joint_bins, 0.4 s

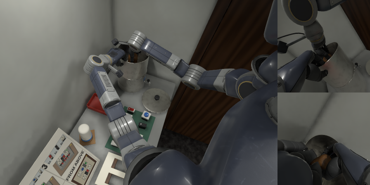R joints 14 50 -42 63 -2 -86 62, 649 -213 942, 0 0 -100, 75 -66 0, 44, tips 16 17 124, 22 75 125, 4 76 125, -12 69 122, -27 87 110. L joints -21 50 12 43 50 -63 -73, 626 -128 970, 15 -44 -89, -28 84 -46, 0, tips 15 -39 124, 21 -53 125, 6 -55 124, -13 -65 121, -26 -78 109. Torso joints 653. Base. Camera 100 284 1638, 40 -43 -81, -64 -76 9

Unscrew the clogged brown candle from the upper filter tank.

150 119 121 148 153 153 69 77 128 128 128 128 128 128 128 128 128 128 128 128 128 128 128 128 128 128 128 128 128 128 0 128 128 128 128 128 128 128 128 128 128 128 128 128 128 128 128 128 128 128
